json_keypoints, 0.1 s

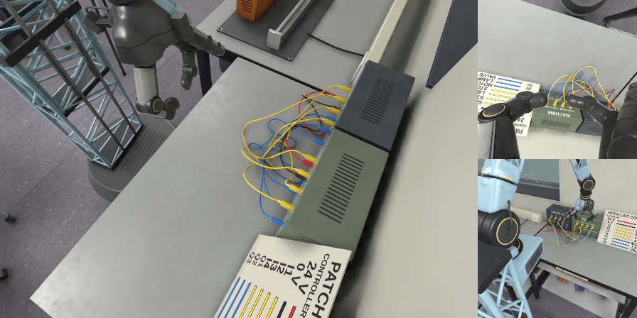R 605 -212 356, 19 1 -98, -4 100 0, 32, tips 0 -29 158, 30 125 157, 0 26 160, -30 123 158. Camera 811 -469 712, -15 44 -89, 93 37 3
{"arm": {"points": [581.9, -213.1, 474.2, 605.6, -237.8, 356.3, 603.4, -186.3, 356.3], "thumb": [0.0, -28.5, 157.9], "index": [30.3, 125.0, 156.7], "middle": [0.0, 26.4, 159.7], "ring": [-30.3, 123.2, 158.4]}}

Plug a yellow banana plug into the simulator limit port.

{"done": true}
